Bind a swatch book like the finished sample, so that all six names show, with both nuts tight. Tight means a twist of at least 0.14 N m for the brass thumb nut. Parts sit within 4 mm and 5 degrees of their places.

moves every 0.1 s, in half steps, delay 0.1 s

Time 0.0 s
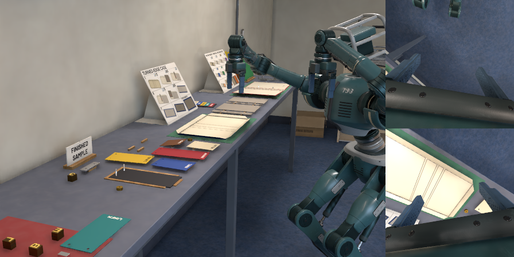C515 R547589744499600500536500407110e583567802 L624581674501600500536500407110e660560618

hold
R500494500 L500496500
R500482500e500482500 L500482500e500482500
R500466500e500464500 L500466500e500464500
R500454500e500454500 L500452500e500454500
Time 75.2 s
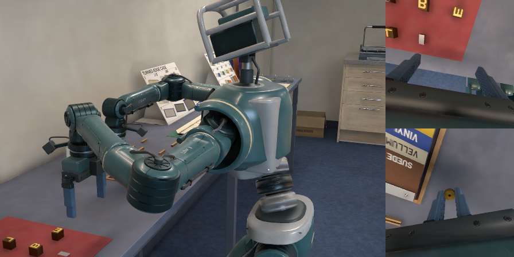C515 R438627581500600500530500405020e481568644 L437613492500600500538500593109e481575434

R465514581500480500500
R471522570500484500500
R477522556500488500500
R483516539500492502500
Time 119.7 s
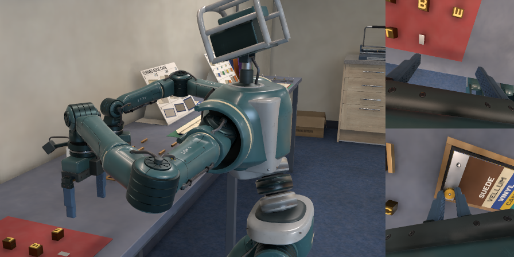C515 R432633605500600501600500510021e487567655 L437613492500600500538500593109e481575434

hold
R500500500500502500500
hold
hold
R500500500500506500500
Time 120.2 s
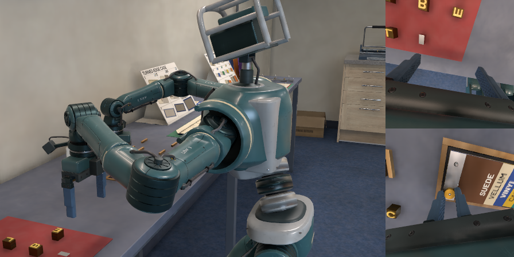C515 R432633605500600500600500506020e488567655 L437613492500600500538500593109e481575434

R500500500500512500500
R500500500500516500500
R500500500500516500500e500492498
R500500500500514500500
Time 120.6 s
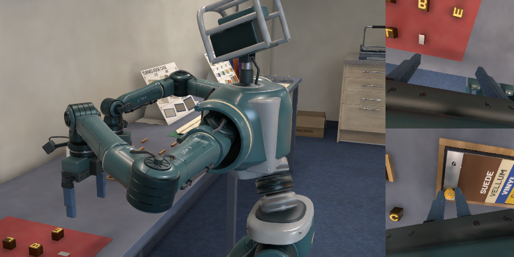C515 R432633605500600500600500498020e488566655 L437613492500600500538500593109e481575434

R500500500500514500500
R500500500500514500500
R500500500500516500500
R500500500500516500500
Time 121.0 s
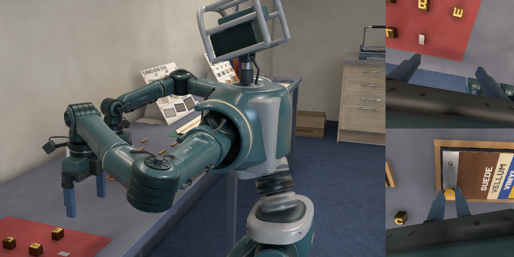C515 R432633605500600500599500488020e488565655 L437613492500600500538500593109e481575434

R500500500500514500500
R500500500500514500500
R500500500500514500500
R500500500500514500500
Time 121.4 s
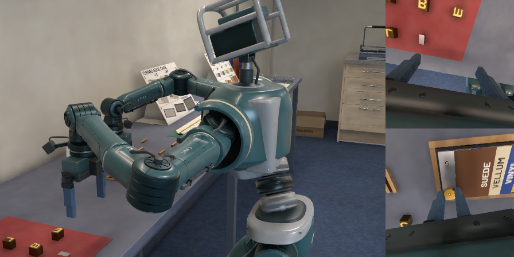C515 R432633605500600500597500477020e488565655 L437613492500600500538500593109e481575434

R500500500502514500500
R500500500502514500500
R500500500500516500500
R500500500500516500500
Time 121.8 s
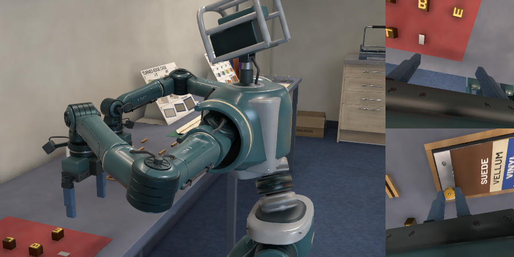C515 R432633605500600501595500468020e487565654 L437613492500600500538500593109e481575434

R500500502500516500500
R500500500500516500500
R500500500500514500500
R500500500500510500500
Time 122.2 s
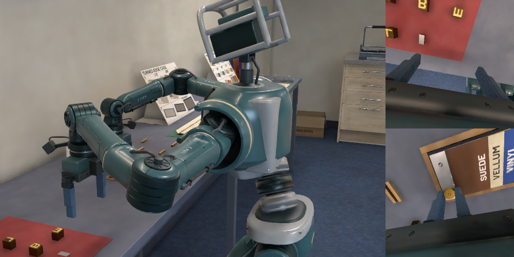C515 R432633605500600500591500458020e487565654 L437613492500600500538500593109e481575434

hold
hold
R500500500498454500515
R500500500498406500507
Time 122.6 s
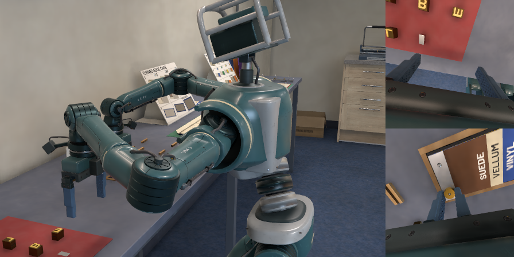C515 R432633605500600500591500458020e487565654 L437613492500600500538500593109e481575434

R500502500498386500500
R500504500498386500500
R500504500500388500500
R500504500500386500500
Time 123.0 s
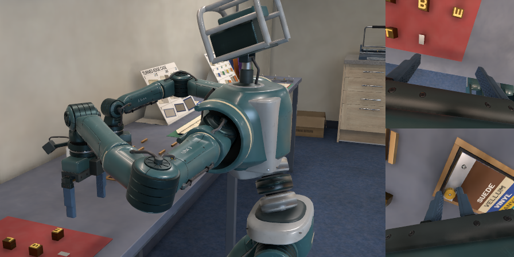C515 R432634605500600499592500539027e488567655 L437613492500600500538500593109e481575434

R500502500500386500500
R500500500498394500500
R500500500498432500500
R500500500500476500500
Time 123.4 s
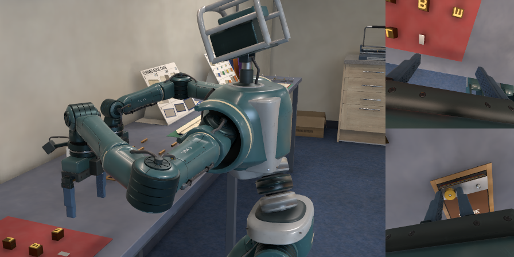C515 R432634605500600499537501593027e488569655 L437613492500600500538500593109e481575434

hold
hold
R500500500500500500483
hold
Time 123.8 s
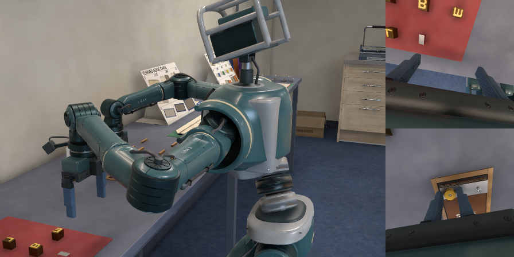C515 R432634605500600499533500595027e488569655 L437613492500600500538500593109e481575434

hold
hold
R500500500500504500500
R500500500500514500500
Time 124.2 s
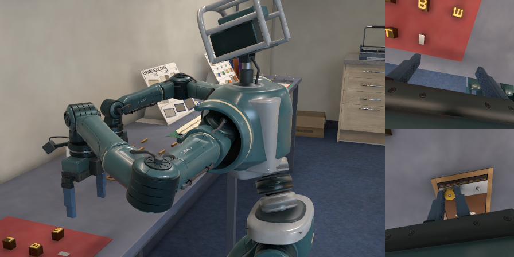C515 R432634605500600499533500595020e488569655 L437613492500600500538500593109e481575434

R500500500500524500500
R500500500500520500500
hold
hold
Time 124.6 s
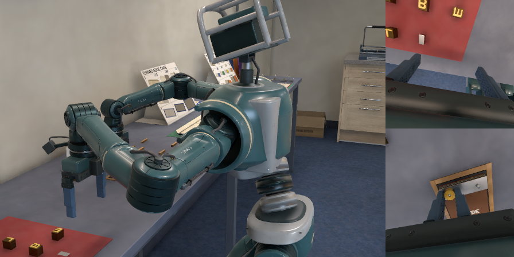C515 R432634605500600499543500590020e488569655 L437613492500600500538500593109e481575434

R498500500500502500515
R498500500500502500512
R500500500
hold
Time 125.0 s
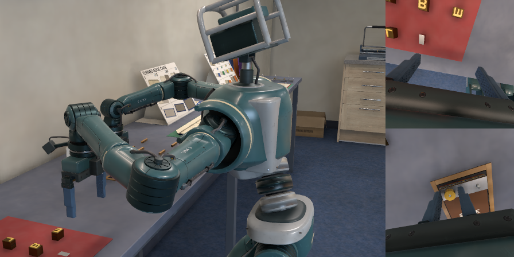C515 R432634605500600499544500590032e488569655 L437613492500600500538500593109e481575434

R502496502
R503474508e507476505
R509450521500496500500e516466516
R527450551500482500500
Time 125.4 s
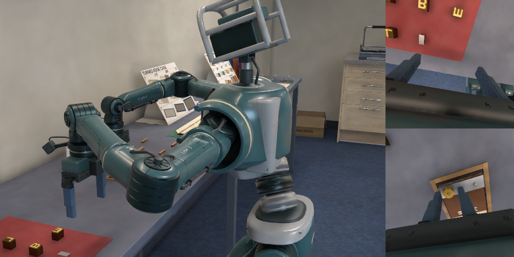C515 R433630606500600499544500590032e488567656 L437613492500600500538500593109e481575434

R543468581500466500540
R550484600500452500540
R552494602500442500540
R554500602500436498540
